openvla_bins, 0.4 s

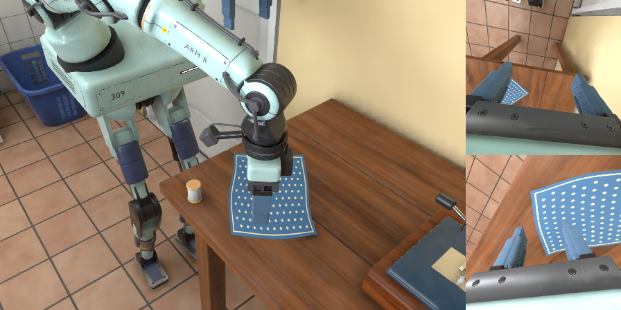R 48 83 708, 0 77 64, 4 -64 77, 56. L 33 -313 919, 0 77 64, 78 -40 48, 94. Camera 591, 0 -77 -64

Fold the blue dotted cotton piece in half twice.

146 152 144 132 125 126 152 128 128 128 128 128 128 255
